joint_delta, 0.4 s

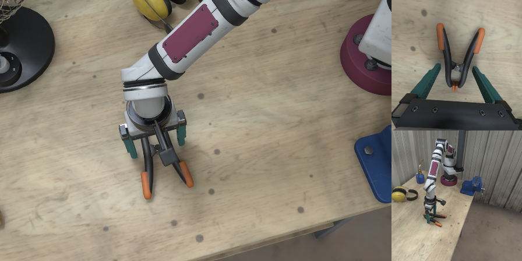R joints -53 58 73 -15 57 82, 300 399 16, 0 0 -100, 70 72 0, 80. Camera 91 634 812, 19 -34 -92, -87 -49 1

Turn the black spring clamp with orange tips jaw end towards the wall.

R499442500479569480500
